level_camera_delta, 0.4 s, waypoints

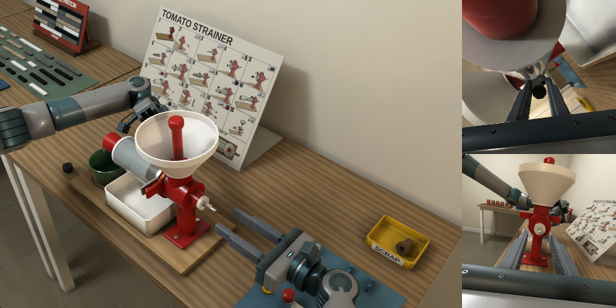R 12 731 640, -76 0 66, 66 0 76, 46. L -111 722 822, 48 18 -86, 31 88 36, 29. Base. Camera 888, 1 65 76, 100 -2 0

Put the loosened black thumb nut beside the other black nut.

R501501501 L508492508500500500499 B500500500
